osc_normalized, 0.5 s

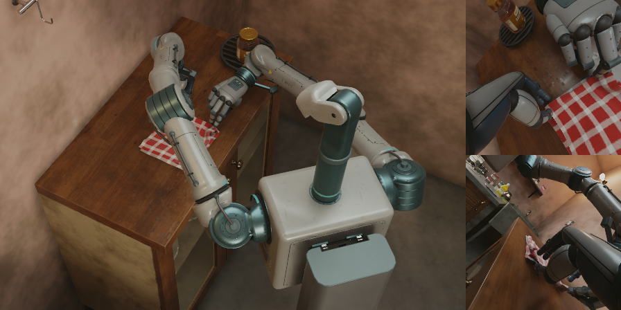R 539 114 934, -23 57 -78, -56 58 59, 16, tips 15 32 122, 23 63 123, 6 63 123, -9 32 79, -18 32 70. L 627 204 943, -28 29 -91, -63 66 41, 16, tips 15 -32 122, 24 -63 123, 6 -63 123, -9 -31 79, -18 -32 70. Camera -656 421 2358, 59 -18 -79, -27 -96 1

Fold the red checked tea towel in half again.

[0.022, -0.064, 0.093, 0.000, 0.000, 0.000, 0.66, 0.000, 0.000, 0.000, 0.000, 0.000, 0.000, 0.000, 0.000, 0.000, 0.000, 0.000, 0.000, 0.000, 0.000, 0.000, 0.050, -0.040, 0.109, 0.000, 0.000, 0.000, 0.65, 0.000, 0.000, 0.000, 0.000, 0.000, 0.000, 0.000, 0.000, 0.000, 0.000, 0.000, 0.000, 0.000, 0.000, 0.000]
